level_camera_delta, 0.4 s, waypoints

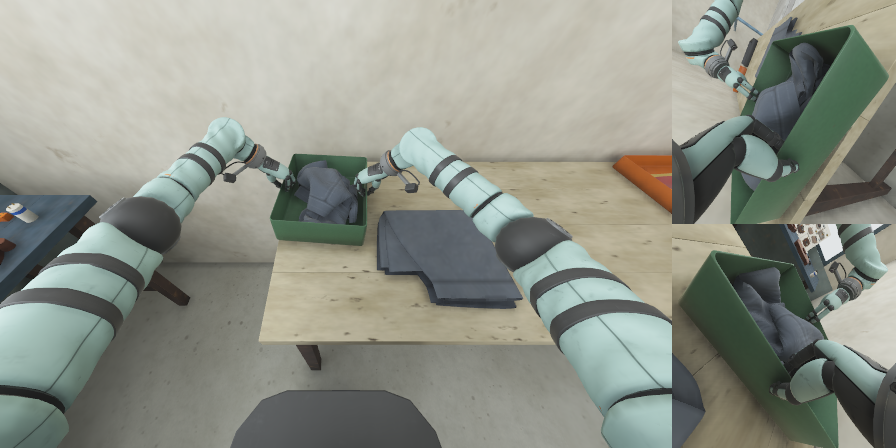R 90 452 497, 3 97 25, -100 0 10, 1, tips 13 33 104, 18 46 105, 3 47 104. L -156 452 519, 2 96 26, -100 0 10, 1, tips 13 -32 105, 18 -45 106, 3 -45 106. Base. Head 0 40. Camera 1321, 0 77 64, 100 0 0

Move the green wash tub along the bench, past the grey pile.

R500500500500500500518t500488500i500511500m500510501 L500500500500500500516t500510499i500489499m500490499 B500500500
